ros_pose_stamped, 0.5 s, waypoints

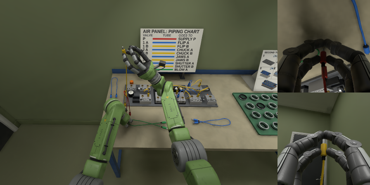R 618 40 461, 11 67 73, 97 -23 6, 0, tips 18 -6 147, 18 6 148, -18 11 147, -18 -12 146. L 562 85 31, 33 -9 -94, 56 82 12, 0, tips 18 6 146, 18 -6 146, -18 -12 147, -18 12 147. Base. Head 0 46. Camera 115 0 743, 70 0 -72, 0 -100 0
right_pose: {position: {x: 0.6183, y: 0.0402, z: 0.4612}, orientation: {x: -0.271, y: -0.249, z: -0.735, w: 0.570}}
right_gripper: {position: 0.0000}
right_thumb: {thumb_x: 0.0181, thumb_y: -0.0056, thumb_z: 0.1475}
right_index: {index_x: 0.0184, index_y: 0.0057, index_z: 0.1483}
right_middle: {middle_x: -0.0184, middle_y: 0.0113, middle_z: 0.1468}
right_ring: {ring_x: -0.0184, ring_y: -0.0125, ring_z: 0.1464}
left_pose: {position: {x: 0.5620, y: 0.0853, z: 0.0313}, orientation: {x: 0.301, y: 0.937, z: 0.009, w: 0.175}}
left_gripper: {position: 0.0000}
left_thumb: {thumb_x: 0.0183, thumb_y: 0.0062, thumb_z: 0.1458}
left_index: {index_x: 0.0184, index_y: -0.0060, index_z: 0.1457}
left_middle: {middle_x: -0.0184, middle_y: -0.0124, middle_z: 0.1469}
left_ring: {ring_x: -0.0184, ring_y: 0.0115, ring_z: 0.1470}
base: {forward: 0.0000, left: 0.0000, turn_left: 0.000}
head: {pan: 0.000, tilt: 0.798}

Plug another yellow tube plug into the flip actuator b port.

right_pose: {position: {x: 0.6208, y: 0.0183, z: 0.4828}, orientation: {x: -0.262, y: -0.243, z: -0.738, w: 0.573}}
right_thumb: {thumb_x: 0.0181, thumb_y: 0.0005, thumb_z: 0.1447}
right_index: {index_x: 0.0184, index_y: -0.0056, index_z: 0.1434}
right_middle: {middle_x: -0.0184, middle_y: 0.0034, middle_z: 0.1439}
right_ring: {ring_x: -0.0184, ring_y: -0.0046, ring_z: 0.1436}
left_pose: {position: {x: 0.5647, y: 0.0869, z: 0.0334}, orientation: {x: 0.347, y: 0.927, z: -0.010, w: 0.143}}
left_thumb: {thumb_x: 0.0183, thumb_y: 0.0024, thumb_z: 0.1440}
left_index: {index_x: 0.0184, index_y: -0.0004, index_z: 0.1432}
left_middle: {middle_x: -0.0184, middle_y: -0.0024, middle_z: 0.1434}
left_ring: {ring_x: -0.0184, ring_y: 0.0013, ring_z: 0.1434}
